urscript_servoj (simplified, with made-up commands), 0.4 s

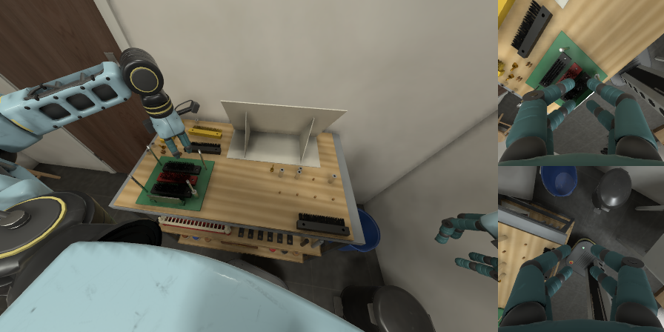R joints 89 92 -79 129 -84 97 0, 346 -349 233, 0 0 -100, -79 -61 0, 26, tips 18 -21 131, 19 21 131, -19 22 131, -19 -21 131. L joints 79 92 -69 129 96 -97 96, 347 347 234, 0 0 -100, -53 -85 0, 16, tips 19 16 131, 19 -16 131, -19 -16 131, -19 16 131. Torso joints 679. Base. Head 23 54. Camera 119 28 609, 54 23 -81, 39 -92 0
right: servoj([1.5509, 1.6053, -1.3848, 2.2573, -1.4658, 1.6982, 0.0020])
right: rq_move(195)
right: set_thumb([0.018, -0.021, 0.131])
right: set_index([0.019, 0.021, 0.131])
right: set_middle([-0.019, 0.022, 0.131])
right: set_ring([-0.019, -0.021, 0.131])
left: servoj([1.3756, 1.6013, -1.2099, 2.2555, 1.6812, -1.6923, 1.6731])
left: rq_move(218)
left: set_thumb([0.019, 0.016, 0.131])
left: set_index([0.019, -0.016, 0.131])
left: set_middle([-0.019, -0.016, 0.131])
left: set_ring([-0.019, 0.016, 0.131])
set_torso([0.679])
set_base([0.000, 0.000, 0.0000])
set_head([0.3972, 0.9471])

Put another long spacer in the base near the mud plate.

right: servoj([1.5505, 1.6038, -1.3853, 2.2552, -1.4663, 1.6981, 0.0013])
right: rq_move(194)
right: set_thumb([0.019, -0.022, 0.131])
left: servoj([1.3603, 1.5069, -1.2195, 2.2405, 1.6495, -1.6879, 1.7207])
left: rq_move(194)
left: set_thumb([0.019, 0.023, 0.131])
left: set_index([0.019, -0.023, 0.131])
left: set_middle([-0.019, -0.023, 0.131])
left: set_ring([-0.019, 0.023, 0.131])
set_base([0.000, 0.000, -0.0001])
